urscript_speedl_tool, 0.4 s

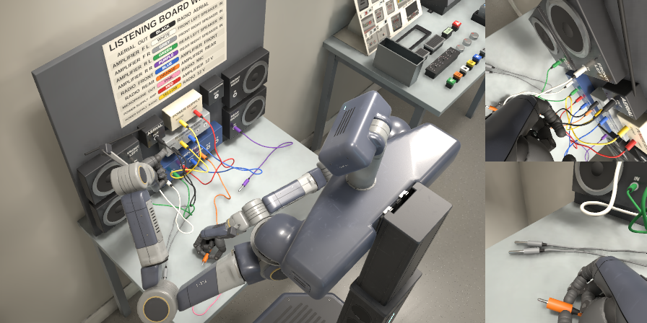R -85 1551 825, -21 84 -50, -90 3 43, 1, tips 17 35 106, 19 56 107, 6 45 62, -10 42 56, -22 41 51. L -194 1164 921, 51 23 83, 40 -92 1, 12, tips 18 -28 106, 18 -67 108, 7 -44 74, -10 -40 66, -21 -39 59. Base. Camera 1571, 2 79 62, 100 -2 0

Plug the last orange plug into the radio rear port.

speedl(in_tool([-0.035, -0.160, -0.108, -0.05, 0.36, 0.59]), a=5) # right
rq_move(255) # right
set_thumb([0.002, 0.016, -0.010]) # right
set_index([0.003, -0.014, -0.010]) # right
set_middle([0.000, 0.000, 0.000]) # right
set_ring([0.000, 0.000, 0.000]) # right
set_little([0.000, 0.000, 0.000]) # right
speedl(in_tool([0.000, 0.000, 0.000, 0.00, 0.00, 0.00]), a=5) # left
rq_move(223) # left
set_thumb([0.000, 0.000, 0.000]) # left
set_index([0.000, 0.000, 0.000]) # left
set_middle([0.000, 0.000, 0.000]) # left
set_ring([0.000, 0.000, 0.000]) # left
set_little([0.000, 0.000, 0.000]) # left
set_base([0.000, 0.000, 0.000])
